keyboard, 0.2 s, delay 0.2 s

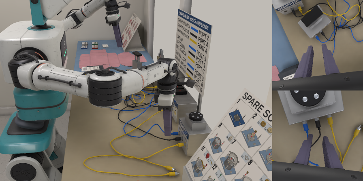R 129 578 856, 9 100 -2, -24 0 -97, 27. L -86 398 1419, 19 98 -2, -9 0 -100, 23. Base. Camera 1497, 0 43 90, 100 -1 0

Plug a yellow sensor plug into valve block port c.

R> a2 f2 s44 e4
